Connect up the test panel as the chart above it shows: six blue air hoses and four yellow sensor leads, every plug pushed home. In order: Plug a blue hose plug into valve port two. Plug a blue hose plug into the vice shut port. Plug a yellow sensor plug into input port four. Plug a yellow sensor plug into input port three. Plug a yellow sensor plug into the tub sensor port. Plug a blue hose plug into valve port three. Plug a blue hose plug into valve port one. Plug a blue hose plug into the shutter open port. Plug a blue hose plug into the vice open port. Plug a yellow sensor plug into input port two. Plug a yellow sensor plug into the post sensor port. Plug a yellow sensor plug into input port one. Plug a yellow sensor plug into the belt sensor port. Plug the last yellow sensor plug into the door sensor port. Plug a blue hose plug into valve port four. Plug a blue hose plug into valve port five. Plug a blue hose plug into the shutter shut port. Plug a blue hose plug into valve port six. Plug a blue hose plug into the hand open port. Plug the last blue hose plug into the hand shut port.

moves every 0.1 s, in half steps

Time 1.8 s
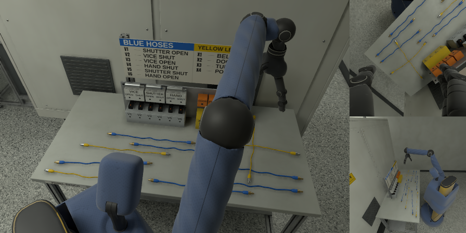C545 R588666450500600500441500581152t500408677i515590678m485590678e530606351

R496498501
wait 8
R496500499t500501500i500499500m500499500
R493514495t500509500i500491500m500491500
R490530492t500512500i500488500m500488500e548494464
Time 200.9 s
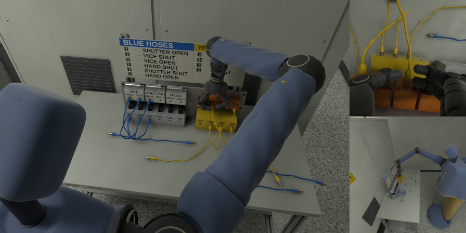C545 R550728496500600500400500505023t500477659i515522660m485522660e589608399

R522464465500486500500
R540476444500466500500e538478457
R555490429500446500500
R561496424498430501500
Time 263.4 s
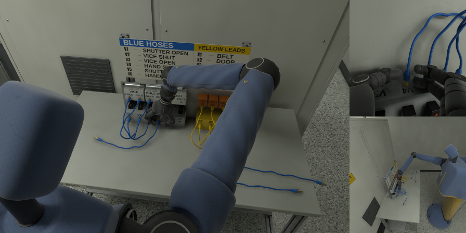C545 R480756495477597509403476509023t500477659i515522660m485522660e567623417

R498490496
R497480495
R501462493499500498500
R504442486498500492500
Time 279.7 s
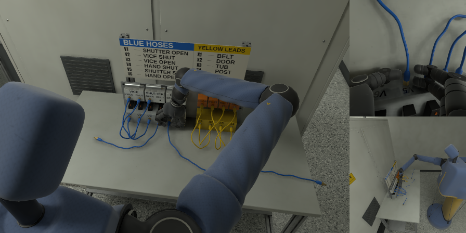C545 R493757494477597513403476510023t500476659i515522660m485522660e584640407

Rt500501500
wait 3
R498498496
R498490496
R498478496
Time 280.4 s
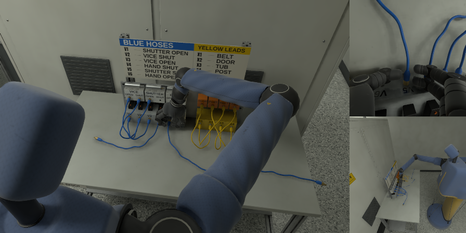C545 R493755494477597513403476510022t500477659i515522660m485521660e584640407

R497458495
R496438493
R502426487500502500500
R514424479499506498500e520460482
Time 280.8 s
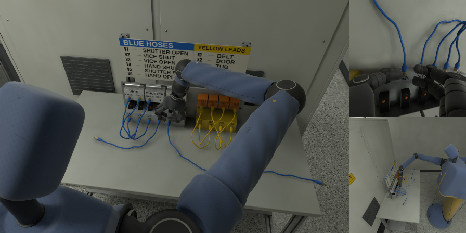C545 R494743492477596514404476511022t500477659i515522660m485521660e587634405

R527432462499514498500e530464472
R540442449496526497500e544470460
R551454431495540496500
R563460418493558495500
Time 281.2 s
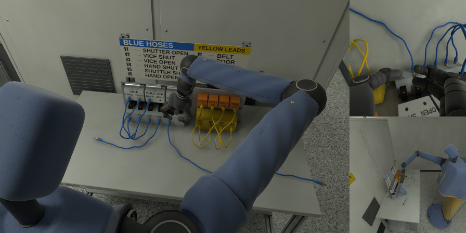C545 R504732480483597517408479533022t500477659i515522660m485521660e596627396

R571468409492572493500
R573478408490578494500e544490451
R571488409488580495500e539490454
R572498411486580496500e537498455
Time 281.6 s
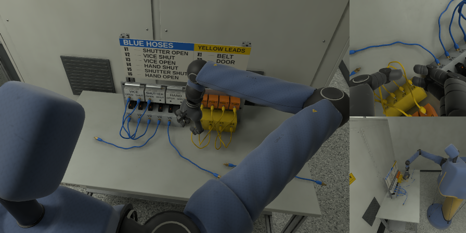C545 R520728461496599516441484579022t500477659i515522660m485521660e607625384

R572512411487580498500e533488455
R570522412486582499500e529448453
R570532412487580500500e523440454
R571542414488578502500e537478442
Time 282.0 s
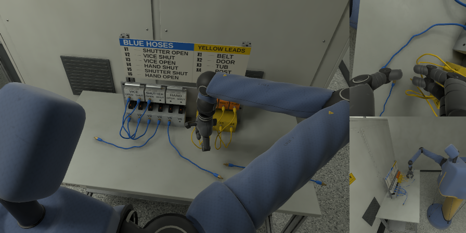C545 R536734442503600508495492600022t500477659i515522660m485521660e613617374

R571550414488576504500e548522433
R573558413491574505500e554546423
R567554418493564504500e554546419
R563550423493552504500e548544417
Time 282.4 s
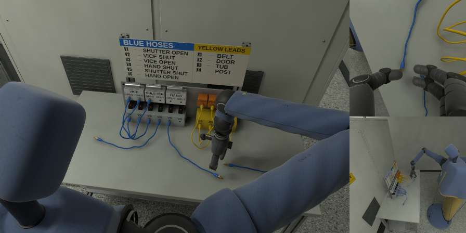C545 R551746424501600501545498590022t500477659i515522660m485521660e624623358

R551540438496534502500e538540427
R533528455498516501500
R516512475498506501500
R504504491
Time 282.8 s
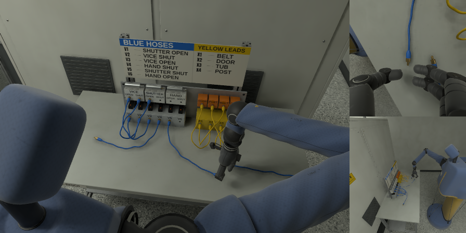C545 R558751416500600500555501583022t500477659i515522660m485521660e630629346

hold
hold
R499496498
hold
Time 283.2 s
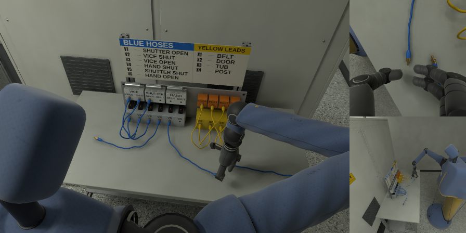C545 R558752416500600499555501583022t500477659i515522660m485521660e630629346

hold
hold
R497496499
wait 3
R490504503
R481514508502498499500
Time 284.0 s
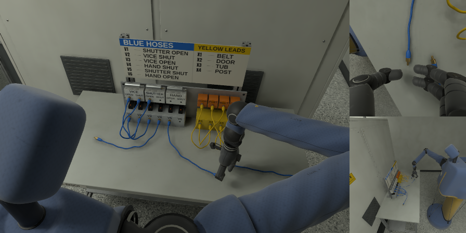C545 R557752417500600499555501584022t500477659i515522660m485521660e629629347

R473526513e491534525
R467532515502498499500
R469534514e492562523
R474530514502498499500
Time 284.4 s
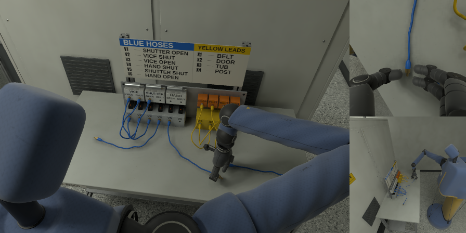C545 R551759420500600500554500584022t500477659i515522660m485521660e627637354

R483532507
R490530503
R495526498
R497516499
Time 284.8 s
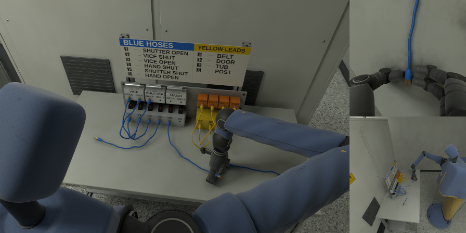C545 R549766421501600500553500585022t500477659i515522660m485521660e626642357

R499506498
hold
R497500499
R497500499
Rt500502500i500498500m500498500
Rt500504500i500495500m500495500
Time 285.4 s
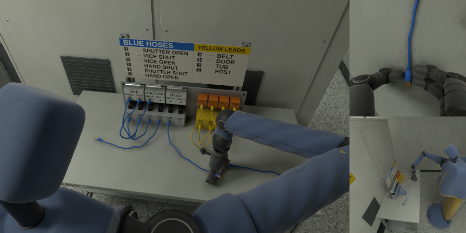C545 R549767422500600500553499585021t500477658i515521660m485521660e626643357

hold
Rt500504500i500495500m500495500
Ri500496500m500495500
Rt500499500i500496500m500499500
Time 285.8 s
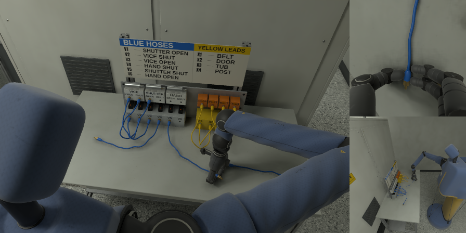C545 R549767422501600500553499585012t500482658i515516660m485516660e626643357

Rt500497500i500496500m500501500
Ri500496500
Ri500496501
Ri500496501
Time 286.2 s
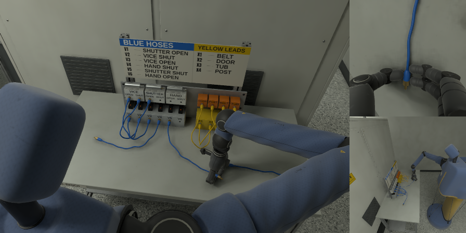C545 R549767422501600501553499585012t500479658i515511659m485516659e626643357

Rt500500501i500496501
Ri500495501
Rt500507498i500497498m500496498
Rt500514494i500491495m500490496
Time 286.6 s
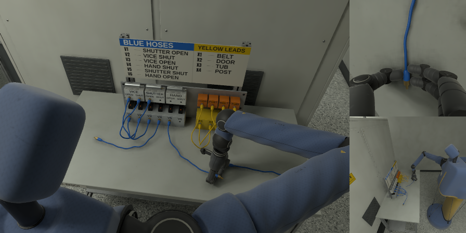C545 R549767422500600501553499585010t500479658i515508660m485516660e626643356

Rt500520489i500486491m500484492
Rt500519489i500485491
Rm500485492
hold
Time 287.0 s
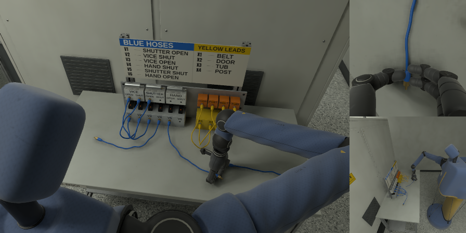C545 R549767422501600501553499585005t500484656i515509660m485514659e626643356

Rt500517491i500484491
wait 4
R498498496
R498496496
R497484499
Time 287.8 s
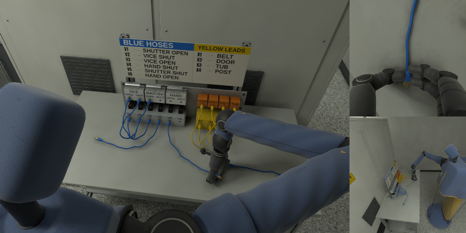C545 R549767422500600501553499585005t500485657i515509660m485514659e626643356

R496464500500498500500
R483440514500490500500t500513493i500486492m500487494
R464422535500480500500m500488494
R445408555499470498500t500515492i500485491m500486493
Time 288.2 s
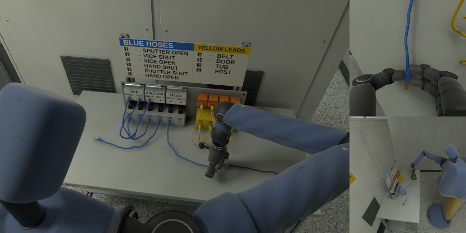C545 R546756425500600501547499588005t500485657i515509661m485514660e625639359

R437402564499464498500t500517491i500483490m500485492e457450571
R431406569499462498500t500517490i500482489m500484491e453446573
R431414569500462500500t500517490e448450572
R427430571502458499500e440434574
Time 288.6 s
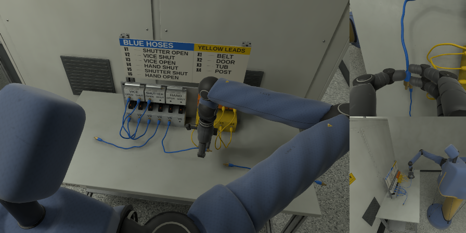C545 R533737440501600501521499598004t500485657i515509661m485514660e615628375

R424448573504452498500e427406576
R421468572506442499500e421396568
R420474575512430501500e427426558
R422480574513422502500e443466547
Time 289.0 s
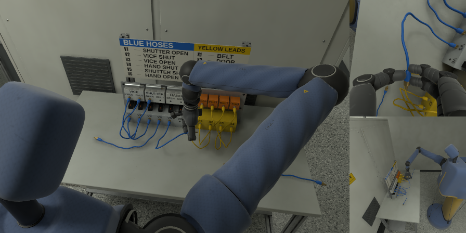C545 R516729456500600505479495598004t500485657i515509661m485514660e598608390

R425486572514420504500e456494540
R425486572513420507500e468514533
R424486573514418508500e468520533
R424488573512418509500e464512533
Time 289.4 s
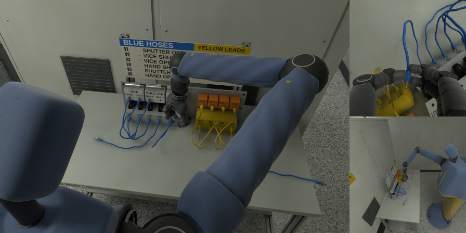C545 R501727472492599511428487568004t500485657i515509661m485514660e588607399

R423486576510420510500e453506539
R423490576507428510500e446506543
R425494575506436511500e439510547
R444510564505456509500e445518541
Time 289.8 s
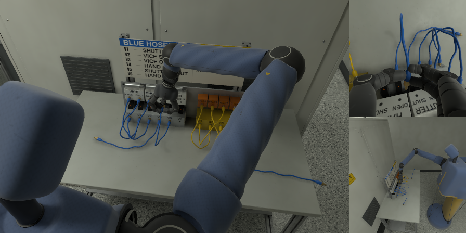C545 R484725489480598507404479520004t500485657i515509661m485514660e575607409

R468526549503480505500
R488532536501494502500
R497524529
R500512516t500515491i500484490m500485492
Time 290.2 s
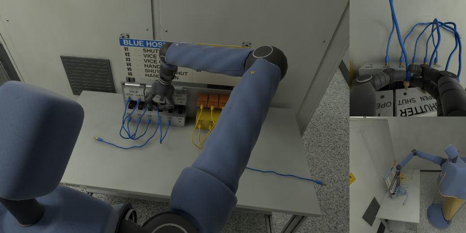C545 R480730498477597505403477511004t500485657i515509661m485514660e568611414

Rt500512494i500486492m500488494
R497498499503500501500
hold
R498498496
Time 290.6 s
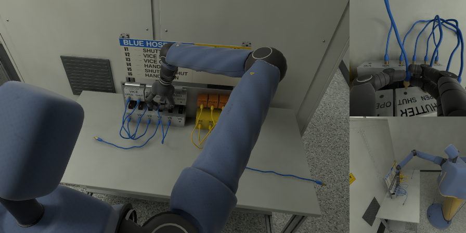C545 R480731499477597506403476510005t500485657i515510662m485514660e568612414

hold
hold
hold
hold
R499494507496500500500
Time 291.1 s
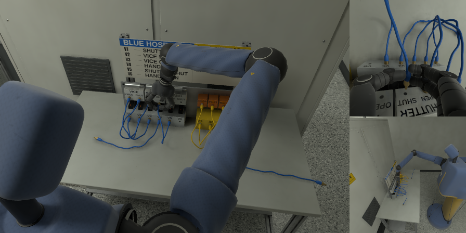C545 R480731499477597506403476510005t500485657i515510662m485514660e569612414

R501492515493498499500
R500494516
R499496510498500501500
R499496507
